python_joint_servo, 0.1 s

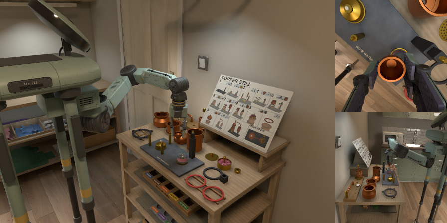R joints -36 110 77 121 -114 -91 47, 568 -185 162, 0 1 -100, 73 -69 -1, 40. Torso joints 621. Base. Camera -121 -1011 715, 56 74 -38, 80 -61 0
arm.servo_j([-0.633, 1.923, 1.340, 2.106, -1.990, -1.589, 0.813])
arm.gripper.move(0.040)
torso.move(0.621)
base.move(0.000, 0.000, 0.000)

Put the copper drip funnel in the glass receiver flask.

arm.servo_j([-0.521, 1.859, 1.373, 2.082, -1.919, -1.598, 0.745])
arm.gripper.move(0.032)
